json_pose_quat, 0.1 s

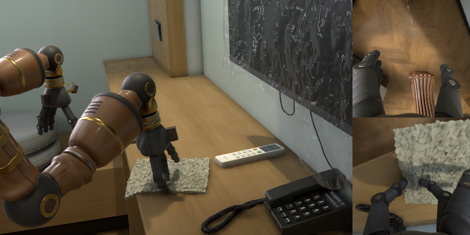R 556 -262 19, 9 -15 -98, 87 49 0, 27, tips 0 -19 145, 23 103 129, 0 25 146, -23 103 129. L 698 237 28, 0 0 -100, 0 -100 0, 126, tips 0 76 145, 23 -74 147, 0 -74 147, -23 -74 147. Camera -264 -887 516, 78 55 -31, 56 -83 -7
{"right": {"position": [0.556, -0.262, 0.019], "rotation": [0.078, 0.501, 0.861, -0.043], "gripper": 0.027, "thumb": [0.000, -0.019, 0.145], "index": [0.023, 0.103, 0.129], "middle": [0.000, 0.025, 0.146], "ring": [-0.023, 0.103, 0.129]}, "left": {"position": [0.698, 0.237, 0.028], "rotation": [0.000, 1.000, 0.000, 0.000], "gripper": 0.126, "thumb": [0.000, 0.076, 0.145], "index": [0.023, -0.074, 0.147], "middle": [0.000, -0.074, 0.147], "ring": [-0.023, -0.074, 0.147]}}

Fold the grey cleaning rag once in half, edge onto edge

{"right": {"position": [0.556, -0.262, 0.015], "rotation": [0.075, 0.502, 0.861, -0.045], "gripper": 0.019, "thumb": [0.000, -0.015, 0.145], "middle": [0.000, 0.022, 0.146]}, "left": {"position": [0.700, 0.236, 0.027], "rotation": [0.000, 1.000, -0.001, 0.000]}}
